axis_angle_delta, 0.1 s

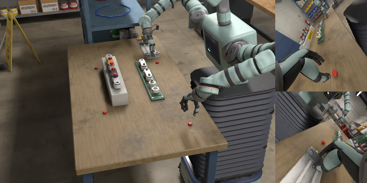R 342 -386 23, 0 2 -100, -1 100 2, 15, tips 13 19 105, 13 56 105, 6 37 60. L 344 331 74, 0 0 -100, -51 86 0, 37, tips 13 -15 104, 20 -64 105, 5 -63 105. Base. Camera 771 1465 936, -15 -83 -53, -98 20 -4

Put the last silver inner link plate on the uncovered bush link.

right position: 0.0 0.0 0.1; gripper: 0.0; thumb: 0.0 0.8 -0.2; index: 0.1 -0.6 -0.1; middle: 0.0 0.0 -0.3
left position: 0.0 0.0 0.0; gripper: 3.7; thumb: 0.0 0.0 0.0; index: 0.0 0.1 0.0; middle: 0.0 0.0 0.0
base: 0.0 0.0 0.0
